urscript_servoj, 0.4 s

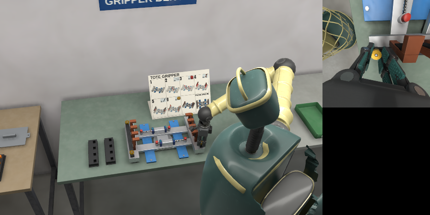R joints 99 68 48 131 -111 -64 -152, 486 -320 93, 0 -1 -100, 63 -78 0, 23. Torso joints 835. Base. Camera -256 759 1568, 52 -51 -68, -69 -72 2
servoj([1.7253, 1.1889, 0.8451, 2.2937, -1.9399, -1.1105, -2.6444])
rq_move(202)
set_torso([0.835])
set_base([0.000, 0.000, 0.0000])

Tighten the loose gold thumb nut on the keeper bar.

servoj([1.6930, 1.1912, 0.8771, 2.2871, -1.9398, -1.1199, -2.4685])
rq_move(220)
set_torso([0.838])
